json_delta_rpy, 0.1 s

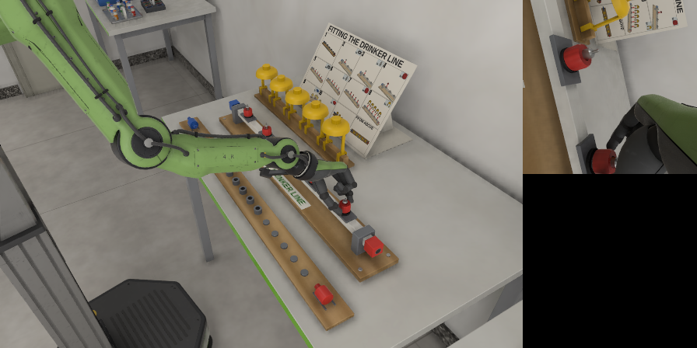R 513 -473 100, 11 -58 -80, 98 18 0, 19, tips 15 23 124, 15 71 125, 6 43 74, -10 40 66. Base. Camera -48 -939 786, 45 63 -63, 78 -62 -7

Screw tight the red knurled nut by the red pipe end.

{"arm": {"grip": 0.13, "thumb": {"thumb_x": -0.1, "thumb_y": 2.5, "thumb_z": 0.0}, "index": {"index_x": 0.0, "index_y": -1.8, "index_z": 0.0}}}
